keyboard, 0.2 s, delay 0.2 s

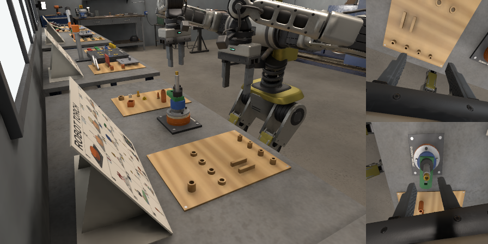R -31 208 927, 0 100 0, -78 0 -62, 38. L 146 227 689, 0 100 0, -60 0 80, 70. Base. Camera 1236, -1 44 90, 100 2 0

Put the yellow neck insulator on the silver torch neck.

R> a28 f8 w43
